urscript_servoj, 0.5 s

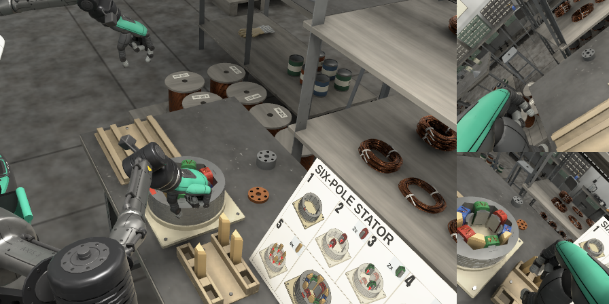R joints 132 63 -124 133 64 -58 67, 456 -159 960, 1 1 -100, 98 19 1, 17, tips 15 24 124, 15 69 125, 6 43 73, -10 40 64, -21 39 57. L joints 129 76 -106 109 81 -70 35, 527 334 1066, 0 0 -100, -100 -1 0, 33, tips 15 -14 124, 15 -79 126, 7 -44 74, -10 -40 66, -22 -40 59. Torso joints 231. Camera 132 -879 1742, 39 68 -62, 88 -47 4
servoj([2.3004, 1.1020, -2.1678, 2.3140, 1.1120, -1.0135, 1.1727]) # right
rq_move(211) # right
set_thumb([0.015, 0.024, 0.124]) # right
set_index([0.015, 0.069, 0.125]) # right
set_middle([0.006, 0.043, 0.073]) # right
set_ring([-0.010, 0.040, 0.064]) # right
set_little([-0.021, 0.039, 0.057]) # right
servoj([2.2506, 1.3338, -1.8428, 1.9047, 1.4097, -1.2255, 0.6070]) # left
rq_move(168) # left
set_thumb([0.015, -0.014, 0.124]) # left
set_index([0.015, -0.079, 0.126]) # left
set_middle([0.007, -0.044, 0.074]) # left
set_ring([-0.010, -0.040, 0.066]) # left
set_little([-0.022, -0.040, 0.059]) # left
set_torso([0.231])

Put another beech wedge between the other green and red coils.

servoj([2.2436, 1.3438, -2.1849, 2.3465, 0.9990, -1.1021, 1.1594]) # right
set_index([0.016, 0.069, 0.125]) # right
set_middle([0.006, 0.044, 0.074]) # right
set_ring([-0.010, 0.040, 0.066]) # right
set_little([-0.021, 0.039, 0.059]) # right
servoj([2.2536, 1.3336, -1.8408, 1.9046, 1.4106, -1.2291, 0.6064]) # left
set_thumb([0.015, -0.013, 0.124]) # left
set_little([-0.021, -0.040, 0.059]) # left
set_torso([0.230])
